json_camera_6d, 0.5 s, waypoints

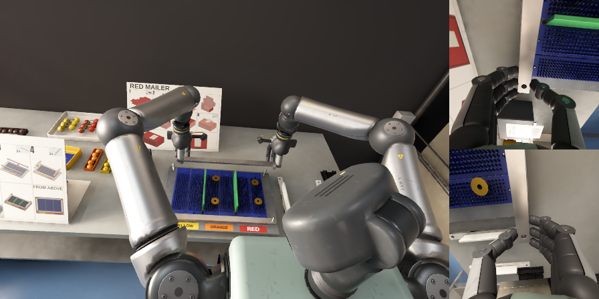R 207 55 1033, -10 70 71, 1 -71 71, 16, tips 0 -19 145, 23 16 146, 0 16 147, -23 15 146. L -175 32 1008, -11 71 70, 1 70 -71, 17, tips 0 18 144, 23 -16 146, 0 -16 146, -23 -15 146. Base. Camera 806, 11 -72 -68
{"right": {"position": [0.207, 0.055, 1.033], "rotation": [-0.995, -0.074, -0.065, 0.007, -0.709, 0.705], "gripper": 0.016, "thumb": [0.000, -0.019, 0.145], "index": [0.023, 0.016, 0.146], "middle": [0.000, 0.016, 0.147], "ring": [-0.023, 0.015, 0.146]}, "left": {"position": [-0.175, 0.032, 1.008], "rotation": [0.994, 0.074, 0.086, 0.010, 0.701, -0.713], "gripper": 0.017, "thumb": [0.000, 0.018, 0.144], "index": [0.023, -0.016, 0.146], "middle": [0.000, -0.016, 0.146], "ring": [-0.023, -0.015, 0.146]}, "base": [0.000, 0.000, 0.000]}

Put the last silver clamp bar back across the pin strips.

{"right": {"position": [0.174, 0.063, 1.049], "rotation": [-0.994, -0.078, -0.073, 0.005, -0.713, 0.702], "gripper": 0.002, "thumb": [0.000, 0.000, 0.136], "index": [0.023, 0.006, 0.143], "middle": [0.000, 0.005, 0.143], "ring": [-0.023, 0.006, 0.143]}, "left": {"position": [-0.207, 0.035, 1.021], "rotation": [0.993, 0.075, 0.087, 0.009, 0.702, -0.712], "gripper": 0.002, "thumb": [0.000, 0.001, 0.136], "index": [0.023, -0.008, 0.143], "middle": [0.000, -0.007, 0.143], "ring": [-0.023, -0.006, 0.142]}, "base": [0.000, 0.000, 0.000]}
